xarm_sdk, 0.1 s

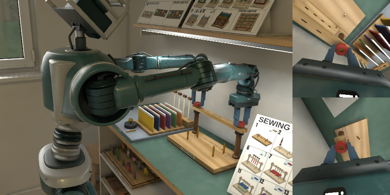R 639 -132 190, 0 0 -100, -100 1 0, 36. L 611 146 188, 1 1 -100, -52 85 0, 36. Base. Camera -128 -950 615, 37 88 -30, 92 -38 2
right.set_servo_cartesian([639.2, -131.5, 189.7, -180.0, -0.2, -90.7])
right.set_gripper_position(279)
left.set_servo_cartesian([611.0, 145.9, 188.2, 179.8, 0.6, -148.7])
left.set_gripper_position(279)
base.move(0.0, 0.0, 0.0)

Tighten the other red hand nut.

right.set_servo_cartesian([639.0, -131.4, 189.8, -179.5, 0.1, -119.8])
right.set_gripper_position(0)
left.set_servo_cartesian([611.0, 146.1, 188.3, 180.3, 0.3, -177.8])
left.set_gripper_position(3)
base.move(0.0, 0.1, 0.0)
